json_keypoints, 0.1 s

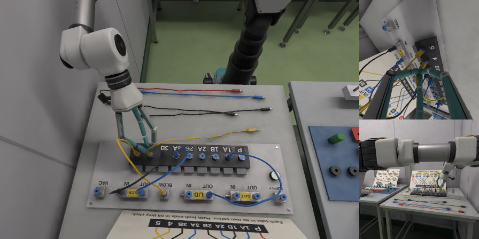R 588 -480 100, 56 20 -80, -58 79 -21, 0, tips 0 -5 200, 2 2 200, -3 5 201. Base. Camera 762 -381 654, -43 0 -90, 3 100 -1
{"arm": {"points": [520.5, -504.7, 196.2, 593.5, -488.3, 101.9, 582.0, -472.5, 97.8], "thumb": [0.0, -5.5, 200.0], "index": [2.1, 2.3, 199.9], "middle": [-3.2, 4.9, 200.5]}, "base": [0.0, 0.0, 0.000]}

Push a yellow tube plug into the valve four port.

{"arm": {"points": [520.6, -504.1, 191.3, 601.5, -498.9, 99.6, 573.5, -460.8, 89.8], "thumb": [0.0, 15.5, 191.0], "index": [-21.4, -12.7, 187.4], "middle": [21.3, -12.1, 187.0]}, "base": [-0.1, 0.0, 0.000]}
